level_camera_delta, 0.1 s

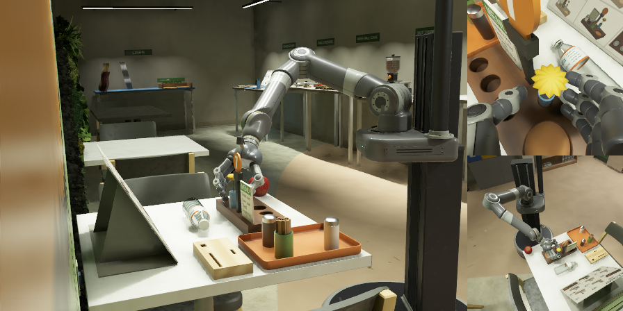R -9 400 1519, -29 69 -66, -92 -2 38, 58, tips 0 -41 176, 30 39 178, 0 40 178, -30 39 178. Base. Camera 1214, -1 18 98, 100 3 0

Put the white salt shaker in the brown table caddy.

R505493512500500500501t500500500i500500500m500500500r500500500 B500500500
